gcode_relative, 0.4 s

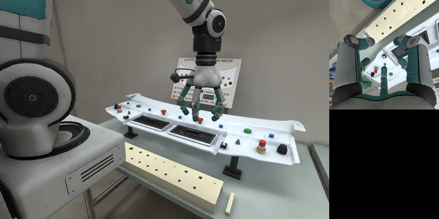R 410 -204 309, 3 0 -100, 100 -1 3, 79, tips 0 -48 147, 46 -15 147, 28 38 146, -28 38 147, -46 -15 147. Base. Camera -66 -357 485, 80 50 -33, 53 -85 1

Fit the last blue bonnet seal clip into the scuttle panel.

G91 G1 X-37.4 Y3.9 Z10.1 A0.1 B0.5 C0.0 S79.4
